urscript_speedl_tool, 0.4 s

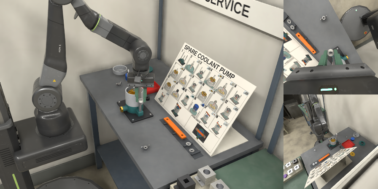R -3 700 1024, 0 100 -1, -100 0 5, 21. Base. Camera 873, 0 55 83, 100 0 0

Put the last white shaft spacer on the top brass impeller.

speedl(in_tool([-0.196, 0.117, -0.050, 0.00, 0.01, -0.14]), a=5)
rq_move(255)
set_base([0.000, 0.000, 0.000])
